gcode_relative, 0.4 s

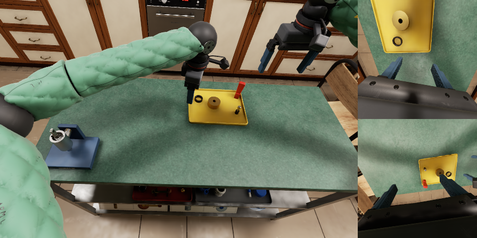R 722 -161 279, 0 0 -100, 0 100 0, 110. L 771 82 128, 0 0 -100, -95 31 0, 76. Camera 301 181 619, 58 -7 -81, -5 -100 5

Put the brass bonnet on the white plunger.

T1 G91 G1 X0.0 Y-0.3 Z0.0
T2 G91 G1 X26.2 Y-65.7 Z-18.5 A0.0 B-0.1 C11.7 S75.5
